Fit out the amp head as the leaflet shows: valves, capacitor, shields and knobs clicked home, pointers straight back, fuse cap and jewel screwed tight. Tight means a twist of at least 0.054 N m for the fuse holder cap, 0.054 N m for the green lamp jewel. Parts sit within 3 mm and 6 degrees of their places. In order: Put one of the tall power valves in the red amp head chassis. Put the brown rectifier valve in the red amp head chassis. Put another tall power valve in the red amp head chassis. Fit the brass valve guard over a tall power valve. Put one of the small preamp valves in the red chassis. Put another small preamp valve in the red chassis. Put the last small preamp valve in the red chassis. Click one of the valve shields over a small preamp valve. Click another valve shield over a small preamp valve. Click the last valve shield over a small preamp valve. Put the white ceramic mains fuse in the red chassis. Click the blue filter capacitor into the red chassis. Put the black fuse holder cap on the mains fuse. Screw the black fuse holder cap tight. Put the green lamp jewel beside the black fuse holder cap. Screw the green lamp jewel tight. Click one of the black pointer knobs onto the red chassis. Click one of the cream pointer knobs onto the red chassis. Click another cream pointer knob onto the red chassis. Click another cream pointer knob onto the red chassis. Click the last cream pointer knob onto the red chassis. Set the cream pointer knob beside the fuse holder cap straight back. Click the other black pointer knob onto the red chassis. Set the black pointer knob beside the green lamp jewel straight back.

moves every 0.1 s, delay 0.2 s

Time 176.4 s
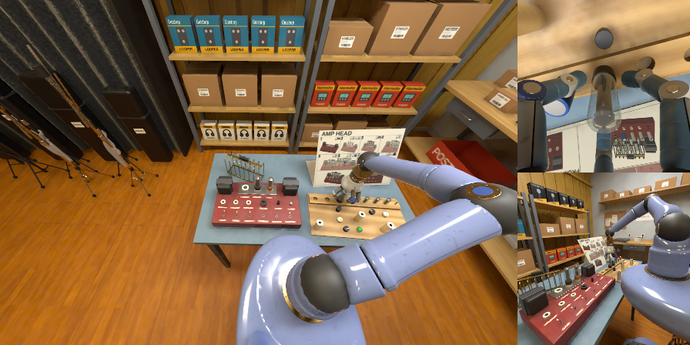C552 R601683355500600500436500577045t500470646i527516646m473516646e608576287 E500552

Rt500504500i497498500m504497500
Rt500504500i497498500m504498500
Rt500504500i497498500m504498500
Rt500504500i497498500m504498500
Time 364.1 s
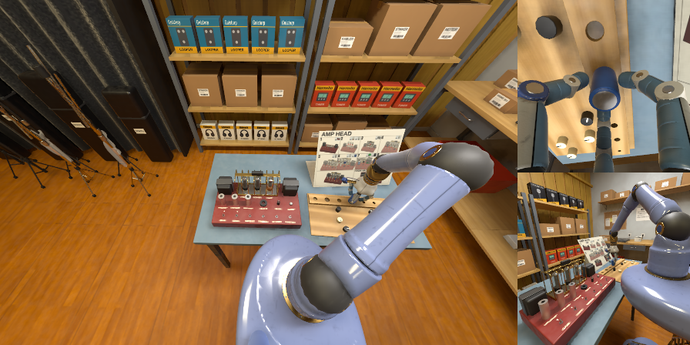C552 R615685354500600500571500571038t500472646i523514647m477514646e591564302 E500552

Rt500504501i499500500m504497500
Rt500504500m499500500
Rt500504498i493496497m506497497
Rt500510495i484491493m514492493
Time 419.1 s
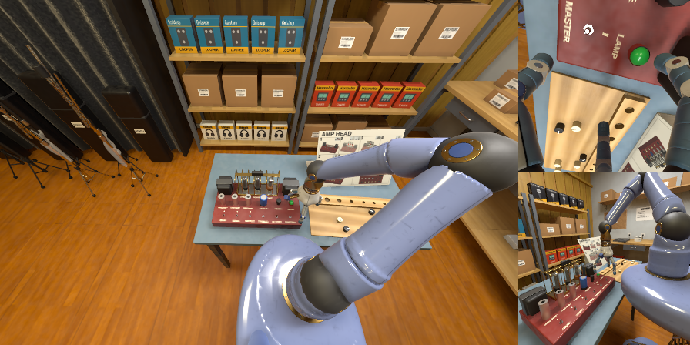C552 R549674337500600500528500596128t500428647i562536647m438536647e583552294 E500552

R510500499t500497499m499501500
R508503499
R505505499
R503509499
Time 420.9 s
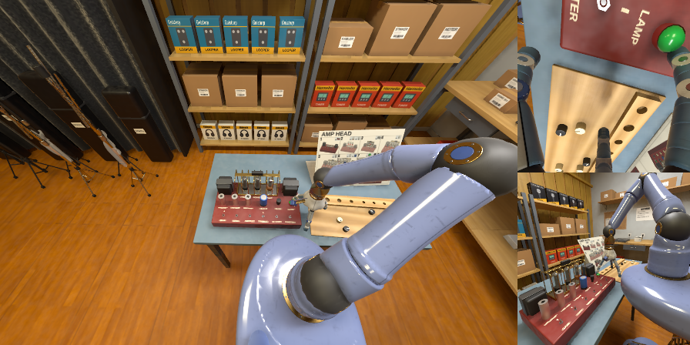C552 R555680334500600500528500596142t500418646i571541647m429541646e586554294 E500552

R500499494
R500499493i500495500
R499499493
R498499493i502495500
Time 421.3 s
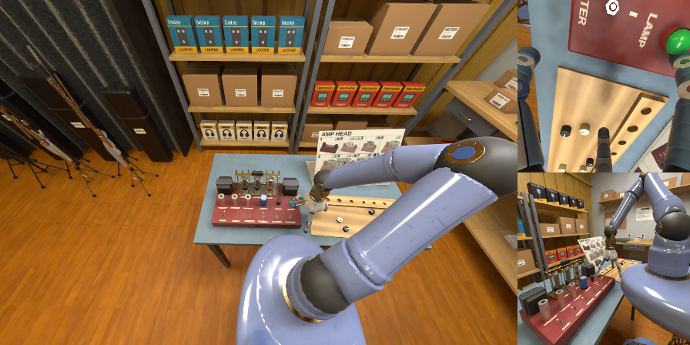C552 R555680332500600500529500596142t500418646i570545646m429541646e585553292 E500552

R497500494
R496500494
R495500494i507495499
R493500496i508495499
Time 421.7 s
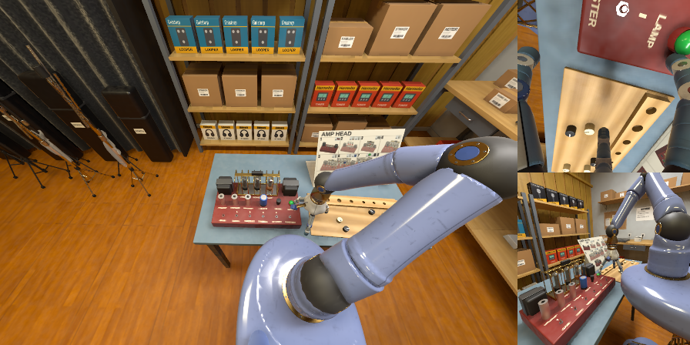C552 R554680329500600500530500595142t500418646i565545647m429541646e584551291 E500552

R493501498i510496498
R493501500i511499497
R493501501i512501496
R493500503
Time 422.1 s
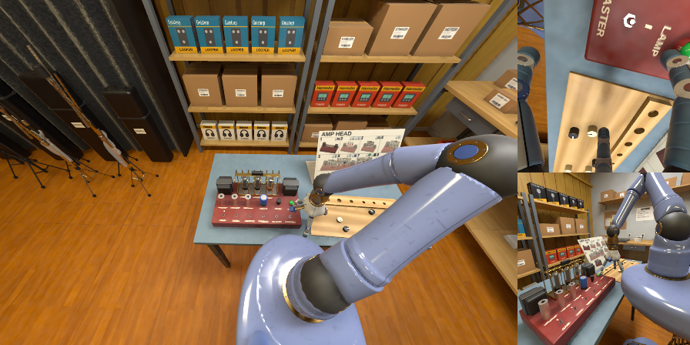C552 R553680327500600500529500596142t500418646i566537649m429541646e583550292 E500552

R494500504i509504496
R496501505i506505496
R497501505i503505497
R499501506i500504499
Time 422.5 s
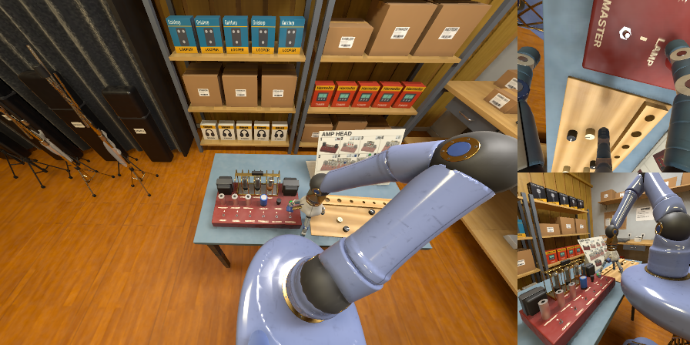C552 R550680328500600500528500596142t500418646i576535646m429541646e582551294 E500552

R501500506i498503500e505504502
R502500505i496503501
R503500504i494503502
R504500504i492503503
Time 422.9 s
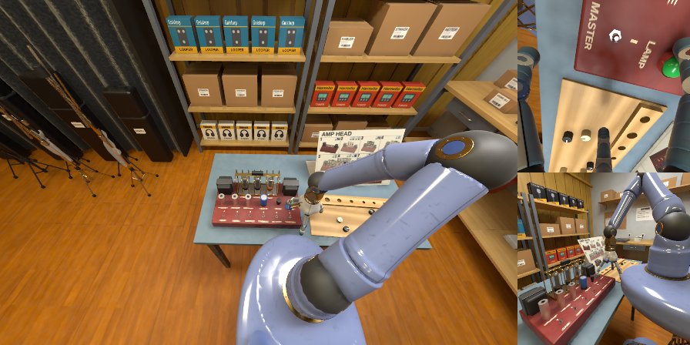C552 R549680330500600500528500596142t500418646i580538644m429541646e583552295 E500552

R505500504i491503503
R506499503i489502504
R507499501i486502505
R508499499i484501506
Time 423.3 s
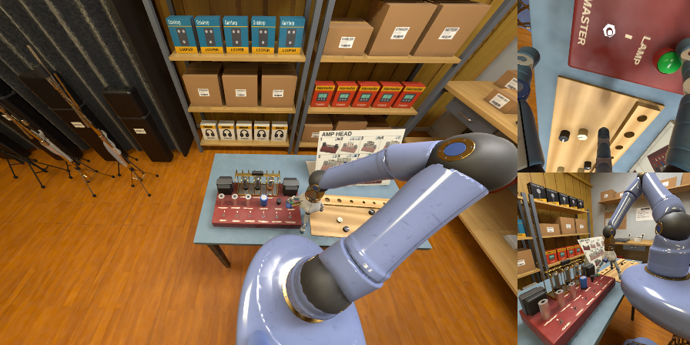C552 R550680332500600500527500596142t500418646i581541643m429541646e584553296 E500552

R508499497i483498506
R506499495i485495506
R504499494i489495504
R502499495i495496503
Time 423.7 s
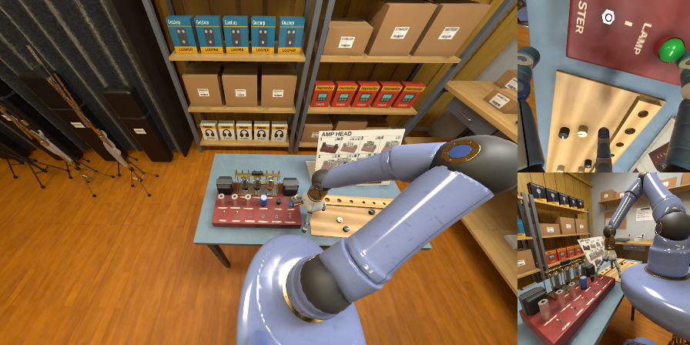C552 R553680332500600500528500596142t500418646i570549645m429541646e585553294 E500552

R501500495i506496499
R501500495i510497498
R499499495i508501497
R497499494i509500497
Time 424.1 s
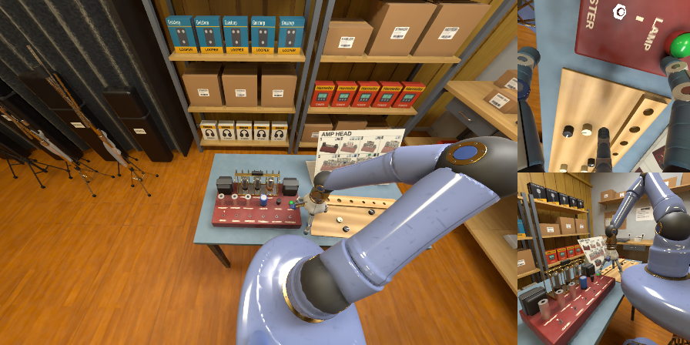C552 R554680330500600500528500596142t500418646i562543649m429541646e585552292 E500552

R495499495i509500497
R494500497i511500497
R493500499i512500496
R493500500i513500495
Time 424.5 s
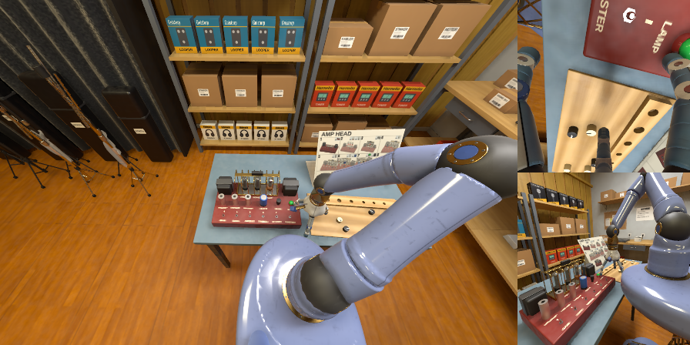C552 R554680328500600499529500596142t500418646i565541648m429541646e583551292 E500552

R492501501i515501494
R492501503i515505494
R494501505i514508494
R496501506i509506495e504504504
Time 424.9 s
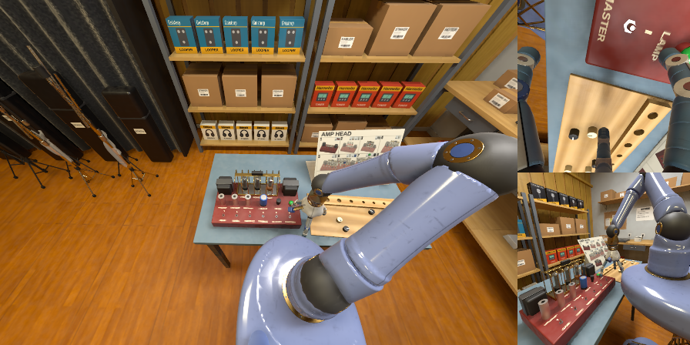C552 R551680327500600500528500596142t500418646i568534648m429541646e582550293 E500552

R498501506
R499500506i501503499
R500500505i497502501
R501500505i491501503
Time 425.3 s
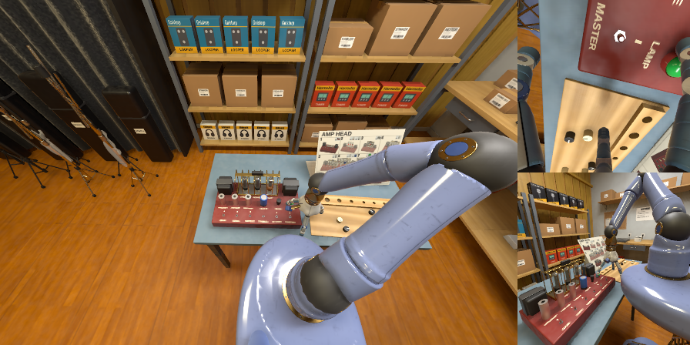C552 R549680329500600500528500596142t500418646i582540642m429541646e583552295 E500552

R503500505i490498504
R504500504i490499504
R506500503i489499505
R507499501i487499505
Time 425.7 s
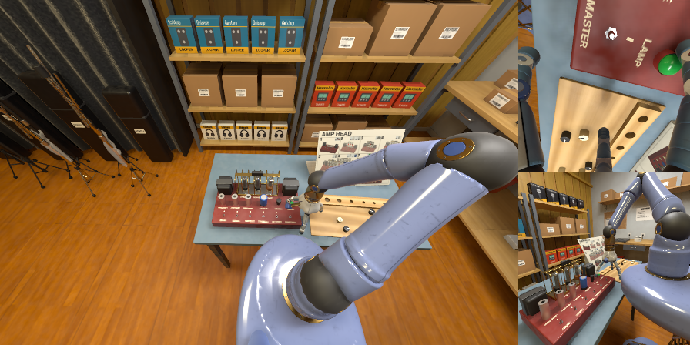C552 R550680331500600500528500596142t500418646i579541643m429541646e584553296 E500552

R507499500i485498506
R507499498i483496507
R507499496i483493507
R506499495i484491507
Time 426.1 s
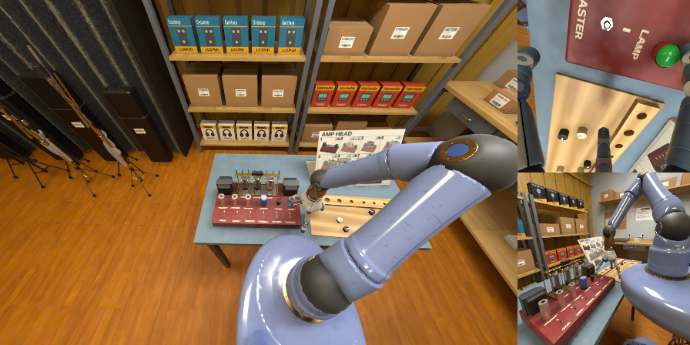C552 R552680332500600500528500596142t500418646i578546643m429541646e585553295 E500552

R504500494i486491506
R502500494i494491503
R501499494i504496500
R500499494i510501497
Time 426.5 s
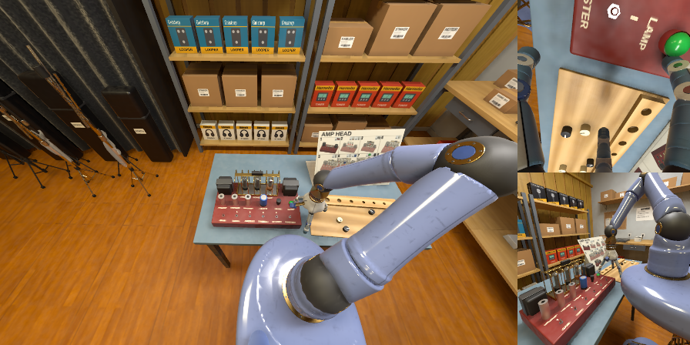C552 R554680331500600500529500596142t500418646i561541649m429541646e585552293 E500552

R499500494i510503496
R497500495i508503497
R495500497i508503497
R494500498i509503497
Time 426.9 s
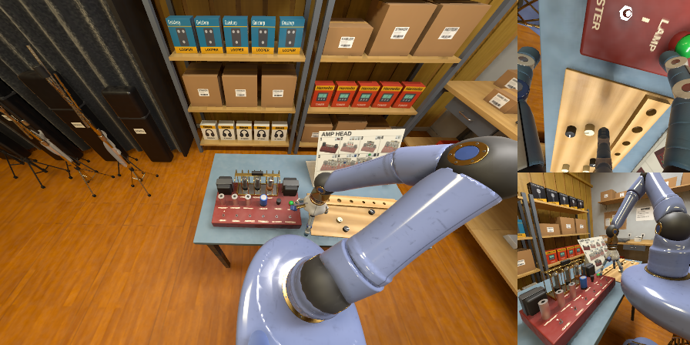C552 R554680328500600500528500596142t500418646i565539649m429541646e584551291 E500552

R494500499i510503496
R493500500i512503495
R492501501i514502494
R492501503i517503494
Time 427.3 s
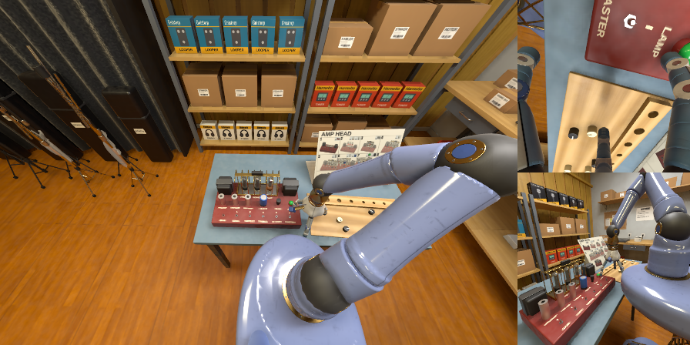C552 R552680327500600500529500596142t500418646i564540649m429541646e583550292 E500552

R492501505i520504493
R500500500500500500500i523505491
Ri527507489
Ri526507488
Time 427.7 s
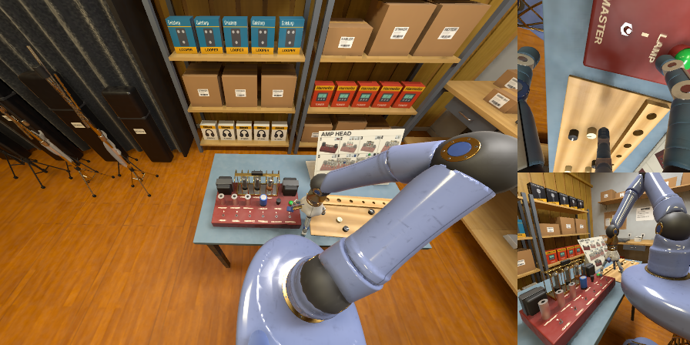C552 R550680328500600500529500596140t500418646i558538650m429541646e581550294 E500552

Ri525508488
Ri526508487
Ri527508486
R498498501t500505500i511503494m504498500
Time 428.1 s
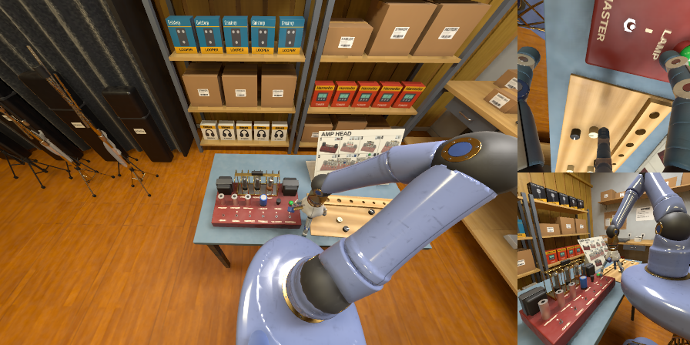C552 R552680327501600499530500595142t500418646i564538649m429541646e581550293 E500552

R500494499t500511500i499498497m509495500
R501490497501498501500t500513500i494497498m511494500
R499489499501497500500t500510500i490495500m510494500
R495490502502494500500t500507500i489494500m510494500
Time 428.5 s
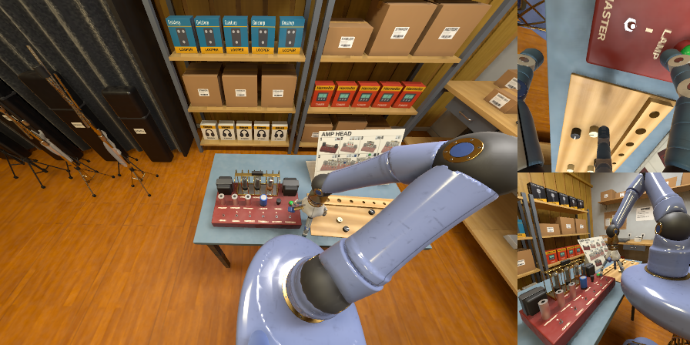C552 R552679326501600499530500595137t500424647i566537647m434538647e582549291 E500552

R491492506503491501500t500505500i489494500m510494500
R489494507505488501500t500505500i489494500m510494500
R490497509506486501500t500506500i489494500m510494500
R490500511506484501500t500507500i489494500m510494500e502502503
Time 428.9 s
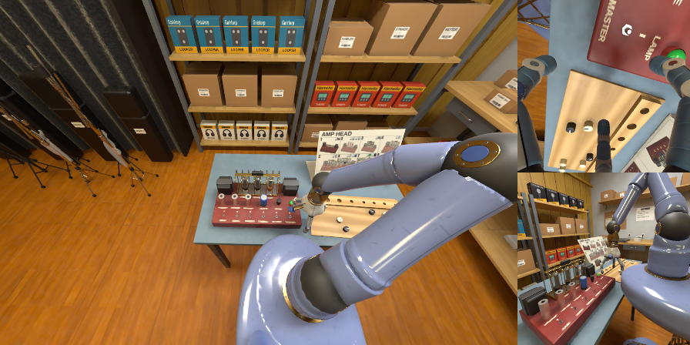C552 R550675327500600502522498598109t500435647i553530646m447531647e580547288 E500552

R490500512506483500500t500508500i489494500m510494500e503504505
R489500512506484500500t500509500i489494500m510494500
R488500513506486501500t500509500i490494500m511494500
R489500514505488501500t500509500i490494500m511494500
